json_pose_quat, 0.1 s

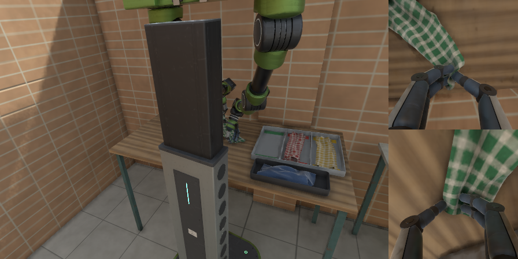R 450 102 16, 3 -1 -100, 96 -27 3, 24, tips 0 -21 144, 12 20 146, -12 21 145. L 613 269 108, 4 0 -100, 6 100 0, 0, tips 0 4 141, 12 -7 145, -12 -6 145. Base. Camera -681 -432 771, 71 53 -47, 56 -83 -8
{"right": {"position": [0.450, 0.102, 0.016], "rotation": [0.011, 0.796, 0.605, 0.009], "gripper": 0.024, "thumb": [0.000, -0.021, 0.144], "index": [0.012, 0.020, 0.146], "middle": [-0.012, 0.021, 0.145]}, "left": {"position": [0.613, 0.269, 0.108], "rotation": [0.019, 0.030, 0.999, 0.001], "gripper": 0.000, "thumb": [0.000, 0.004, 0.141], "index": [0.012, -0.007, 0.145], "middle": [-0.012, -0.006, 0.145]}, "base": [0.000, 0.000, 0.000]}

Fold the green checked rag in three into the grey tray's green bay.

{"right": {"position": [0.448, 0.101, 0.012], "rotation": [0.010, 0.796, 0.605, 0.007], "gripper": 0.011, "thumb": [0.000, -0.012, 0.141], "index": [0.012, 0.013, 0.144], "middle": [-0.012, 0.014, 0.144]}, "left": {"position": [0.613, 0.270, 0.108], "thumb": [0.000, -0.011, 0.133], "index": [0.012, 0.008, 0.138], "middle": [-0.012, 0.008, 0.137]}}
